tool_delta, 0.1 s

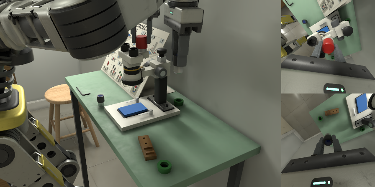R 88 198 581, 0 100 0, -23 0 97, 26. L 1 212 818, 1 100 0, 98 -1 -21, 37. Base. Camera 484, 0 44 90, 100 1 0

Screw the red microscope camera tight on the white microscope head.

R500500500500500500474 L500500500500500500515 B500500500
